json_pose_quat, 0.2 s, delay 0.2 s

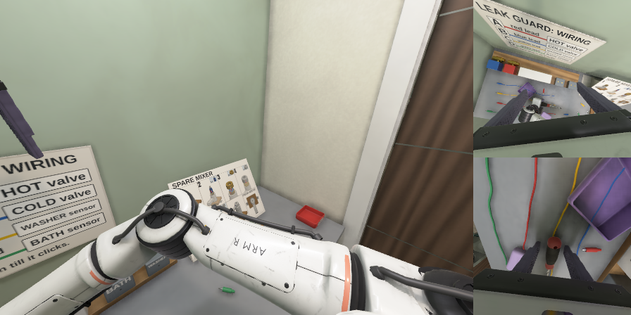R 421 55 15, -1 -28 -96, 100 -6 1, 62. L 567 63 459, 31 -8 -95, 33 -93 19, 128. Base. Camera 135 -66 555, 66 -67 -33, -71 -70 0
{"right": {"position": [0.421, 0.055, 0.015], "rotation": [0.100, 0.721, 0.678, -0.098], "gripper": 0.062}, "left": {"position": [0.567, 0.063, 0.459], "rotation": [0.069, 0.971, 0.179, 0.145], "gripper": 0.128}, "base": [0.000, 0.000, 0.000]}

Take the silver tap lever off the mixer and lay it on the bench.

{"right": {"position": [0.420, 0.054, 0.036], "rotation": [0.097, 0.722, 0.678, -0.099]}}
